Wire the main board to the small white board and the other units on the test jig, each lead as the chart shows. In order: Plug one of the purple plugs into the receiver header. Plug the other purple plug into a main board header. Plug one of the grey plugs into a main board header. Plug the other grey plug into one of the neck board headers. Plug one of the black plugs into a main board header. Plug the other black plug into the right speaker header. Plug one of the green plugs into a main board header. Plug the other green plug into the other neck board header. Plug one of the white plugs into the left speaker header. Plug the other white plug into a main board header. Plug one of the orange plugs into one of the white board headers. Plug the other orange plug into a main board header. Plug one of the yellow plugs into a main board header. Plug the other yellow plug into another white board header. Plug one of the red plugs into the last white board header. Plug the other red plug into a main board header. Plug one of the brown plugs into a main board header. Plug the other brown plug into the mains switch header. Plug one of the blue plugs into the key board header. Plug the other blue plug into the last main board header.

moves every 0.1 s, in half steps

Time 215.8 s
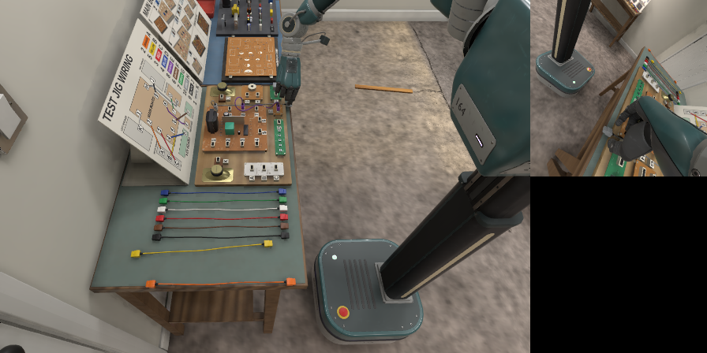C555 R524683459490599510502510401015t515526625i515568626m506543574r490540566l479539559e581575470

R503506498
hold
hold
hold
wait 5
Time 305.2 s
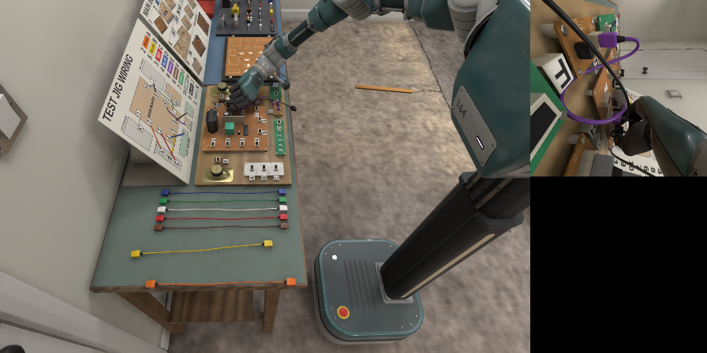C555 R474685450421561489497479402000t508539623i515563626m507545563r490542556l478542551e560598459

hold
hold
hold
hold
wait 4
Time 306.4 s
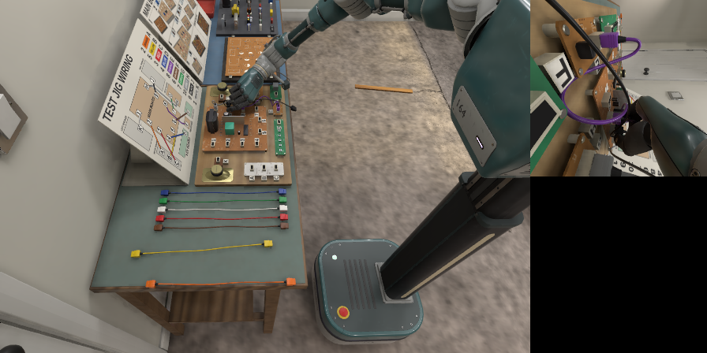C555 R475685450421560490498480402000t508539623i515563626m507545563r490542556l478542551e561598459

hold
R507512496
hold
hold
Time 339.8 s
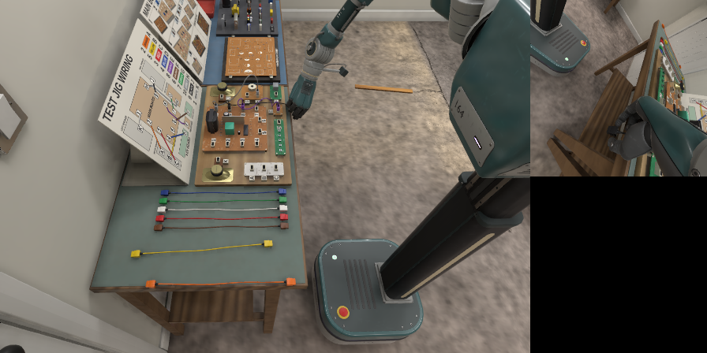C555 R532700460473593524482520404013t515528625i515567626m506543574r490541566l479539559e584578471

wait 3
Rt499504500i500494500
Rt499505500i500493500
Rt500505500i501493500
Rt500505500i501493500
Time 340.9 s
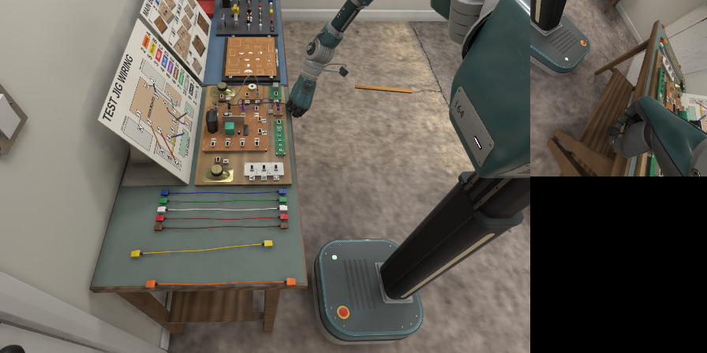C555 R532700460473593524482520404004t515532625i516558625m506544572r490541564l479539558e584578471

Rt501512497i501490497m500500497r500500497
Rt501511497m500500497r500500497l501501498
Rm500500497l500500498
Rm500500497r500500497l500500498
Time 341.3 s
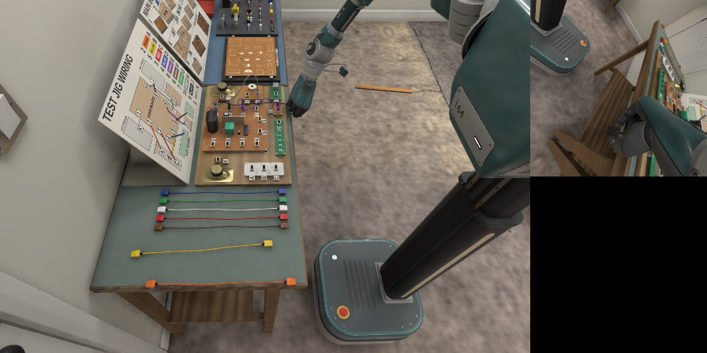C555 R532700460473593524482520404004t515533625i516559626m506544569r490540561l479540555e584578471

Rm500500497l500500498
Rt501514495i502486495m500500497r500501497l500501498
Rt502520493i503481492m500500497l500501498
Ri504480492m500500497r500501498
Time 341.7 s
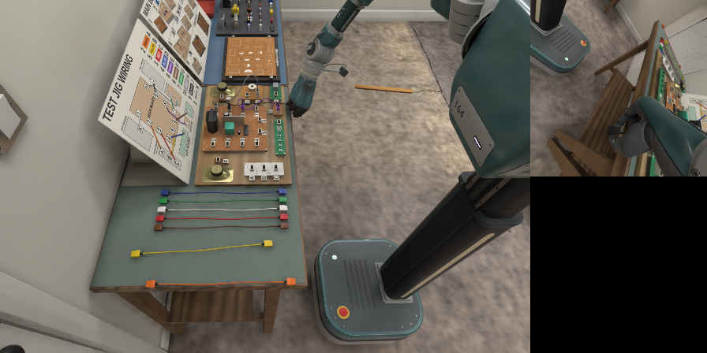C555 R532700460473593524482520404003t515533624i516558625m506544565r490541558l479541552e584578471

Rt503521493i504479492m500501498r500501498l500501499
Rm500501498l500501499
hold
hold
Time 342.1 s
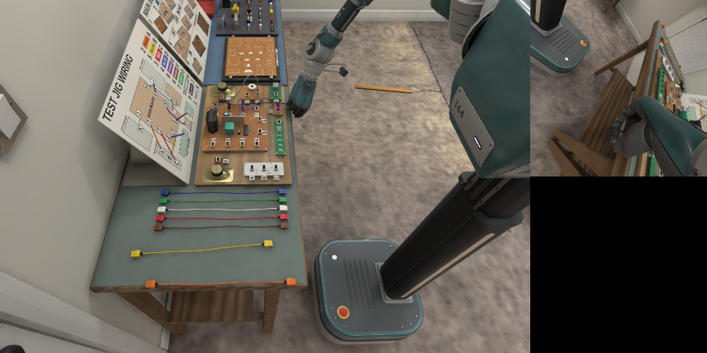C555 R532700460473593524482520404003t513534624i520558626m506545563r490542556l478542551e584578471

hold
R503490498t506520493r500501499
R505482497
R505474497499498503500t507520493
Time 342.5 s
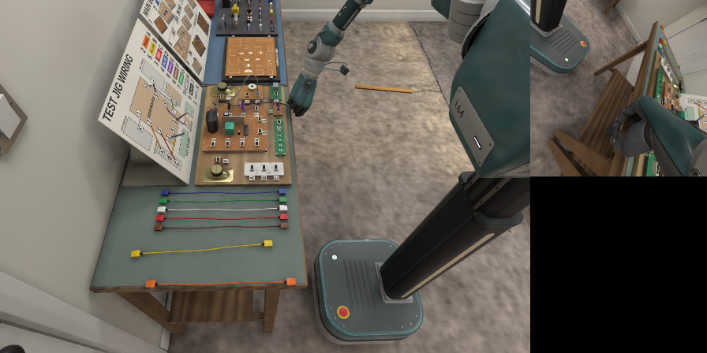C555 R532698460472593524483520403003t514534624i520558626m506545563r490543556l478542551e586577471

R503468498497496506500
R500460500493494508500
R498456501492492509500t506521493i499479491
R497456502490490515500
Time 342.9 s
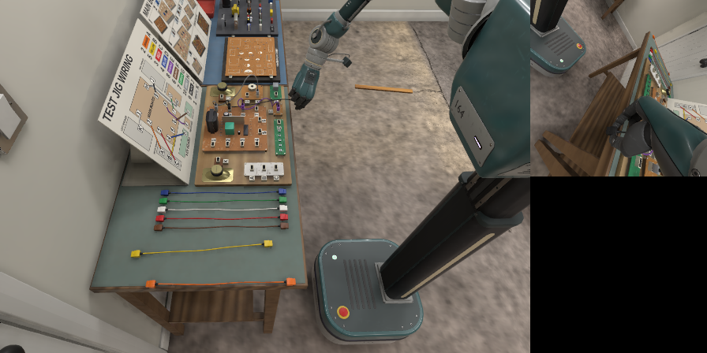C555 R531690460465592518486514402004t516533625i517558626m506545563r490543556l478542551e593574472

R497458502489488518500t507521492i501480491
R495458503488486519500t504521492i503481492e515488503
R492460502488488519500
R488460500491490517500i500479491
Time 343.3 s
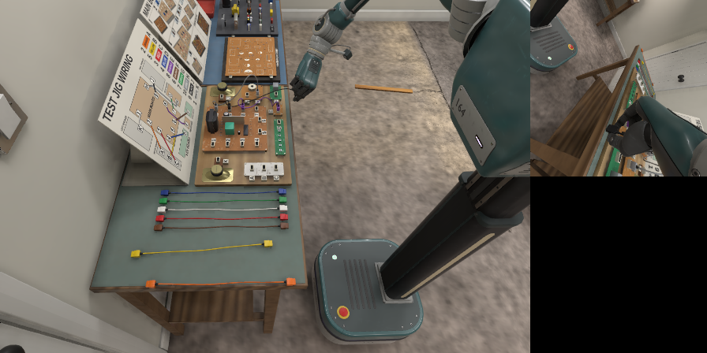C555 R529681461451587506494504400003t520534624i516558626m506545563r490543556l478542551e598571472

R485458497494490517500t501520492i504480492
R482456497496492516500
R479454496496494516500t499520493
R476454495497496515500
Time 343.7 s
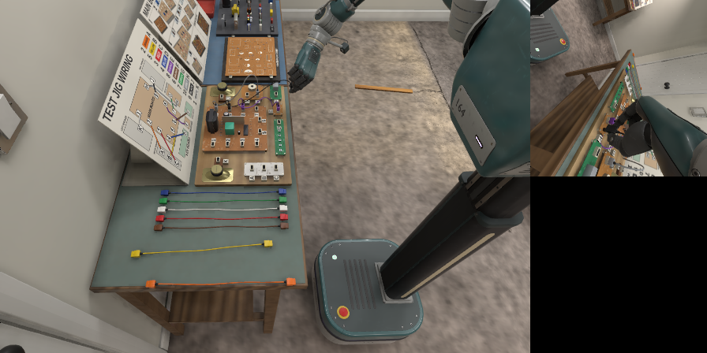C555 R524671460441580500500500400003t519534624i518559626m506545563r490543556l478542551e602570471

R472456495499498514500
R472458495501498513500
R472458495501498513500
R472456495501498513500
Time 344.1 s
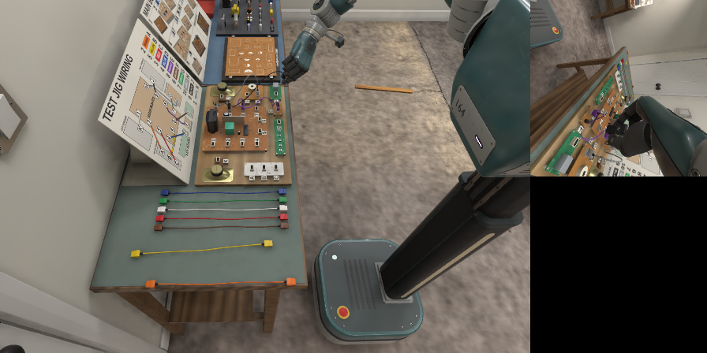C555 R518662460433574499501500400003t518533624i518558626m506545563r490543556l478542551e605569471

R473456493500498512500
R471458494499500510500
R470458496499500510500
R471456498500500507500
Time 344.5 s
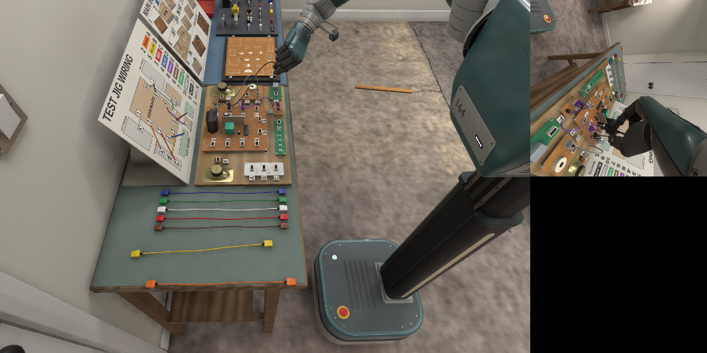C555 R511652459427569499502500400003t518533624i518558626m506545563r490543556l478542551e606568471

R470456496501500506500
R469456495501500506500
R469456495499500505500
R473462497499500505500
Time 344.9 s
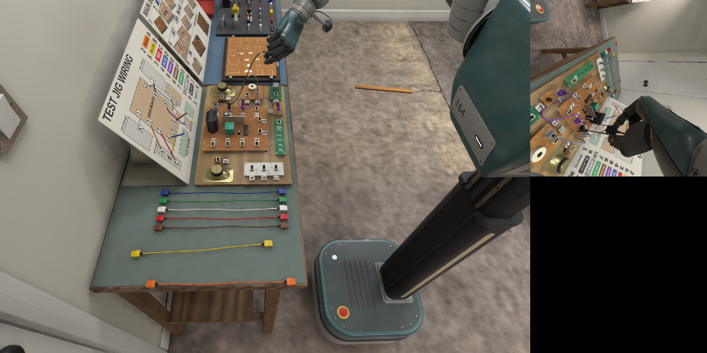C555 R504643458425566498502500400003t518533624i518558626m506545563r490543556l478542551e606568471

R478468499500500504500
R485474497
R489482497501500502500
R495492496
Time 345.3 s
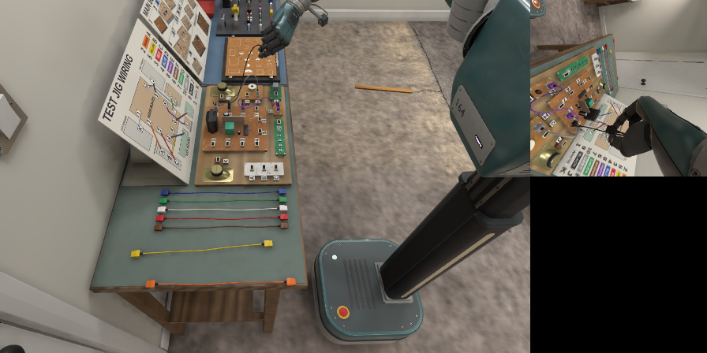C555 R500639459424565499502500400003t518533624i518558626m506545563r490543556l478542551e605568471

hold
hold
hold
R502502499e497504499
R502512499e497516499
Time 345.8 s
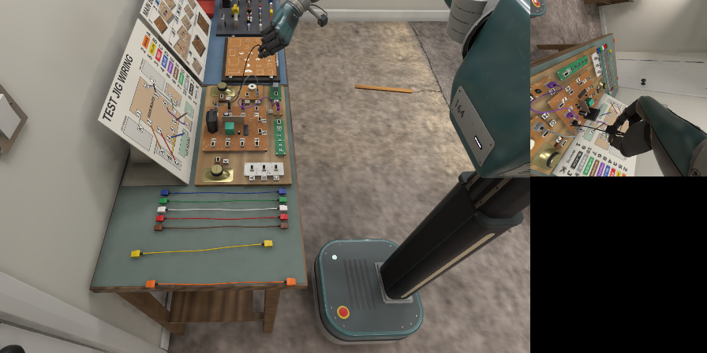C555 R500639459423564499502500400003t518533624i518558626m506545563r490543556l478542551e605568471

R501528497e498534501
R502542496e496542500
R502550499e494542501
R502544499e494542501
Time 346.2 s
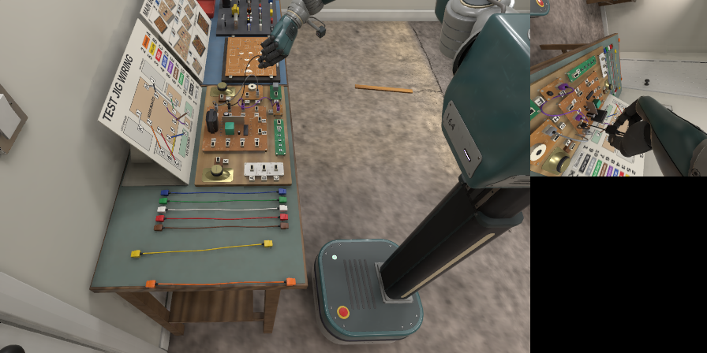C555 R500649459424564499502500400003t518533624i518558626m506545563r490543556l478542551e605576471

R501536497e497538499
R502534496e498538501
R502536496e498538501
R501532497e497534499
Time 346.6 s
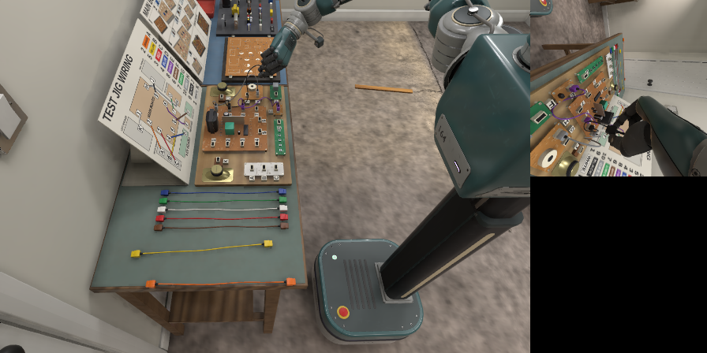C555 R500657458424564499502500400003t518533624i518558626m506545563r490543556l478542551e605584471

R502530499e498534501
R503522498e502532499
Re502520499
hold
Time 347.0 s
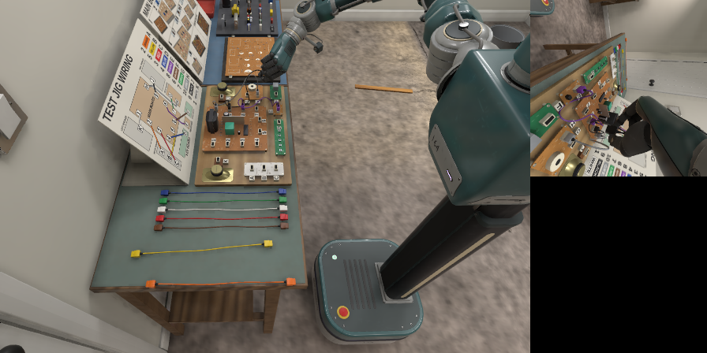C555 R500661459424564499502500400003t518533624i518558626m506545563r490543556l478542551e605590471

hold
hold
hold
R497498502
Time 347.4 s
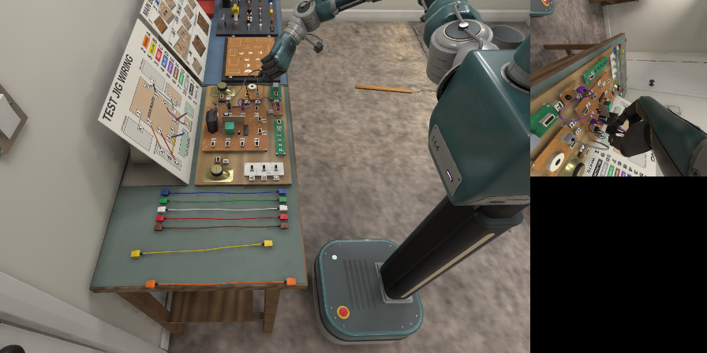C555 R500661459424564499502500400003t518533624i518558626m506545563r490543556l478542551e605590471

R491498505
R486496508
R482496513
R478498517
